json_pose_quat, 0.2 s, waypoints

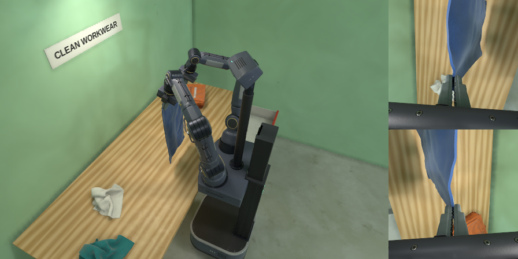R 403 -151 1333, 34 1 -94, 94 1 34, 2. L 401 84 1331, 34 1 -94, -94 -1 -34, 3. Base. Camera -221 1011 2184, 32 -66 -68, -91 -42 -1
{"right": {"position": [0.403, -0.151, 1.333], "rotation": [0.120, 0.693, 0.700, 0.123], "gripper": 0.002}, "left": {"position": [0.401, 0.084, 1.331], "rotation": [0.125, -0.700, 0.693, -0.121], "gripper": 0.003}, "base": [0.000, 0.000, 0.000]}

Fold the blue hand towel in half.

{"right": {"position": [0.402, -0.148, 1.334], "rotation": [0.122, 0.692, 0.701, 0.123], "gripper": 0.000}, "left": {"position": [0.400, 0.086, 1.332], "rotation": [0.124, -0.700, 0.693, -0.123], "gripper": 0.006}, "base": [0.000, -0.003, 0.000]}
